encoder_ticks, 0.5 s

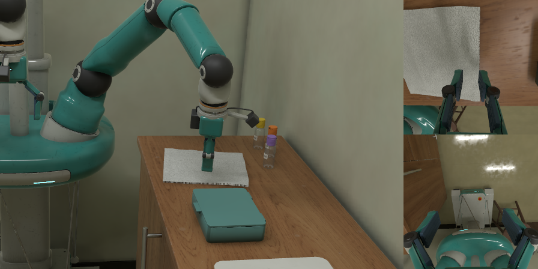R joints -31 50 45 -17 95 31, 549 8 989, 0 0 -100, 0 -100 0, 96. L joints 21 30 76 -24 76 63, 472 446 858, -17 3 -98, 95 -24 -17, 26. Torso joints 420. Camera 1884 99 1458, -91 21 -35, 20 98 7
1699,2617,2563,1852,3128,2398,96,2290,2395,2914,1769,2917,2763,26,420

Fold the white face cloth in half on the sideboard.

1699,2618,2562,1852,3130,2398,96,2297,2421,2908,1767,2899,2816,26,420
